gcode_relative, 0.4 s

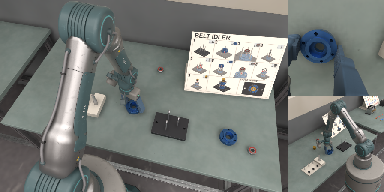R 502 -4 15, 1 9 -100, 22 97 9, 76. Base. Camera -24 -268 938, 53 17 -83, 27 -96 -3

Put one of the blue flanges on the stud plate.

G91 G1 X-10.5 Y-51.8 Z59.3 A-0.2 B0.1 C-12.4 S62.0
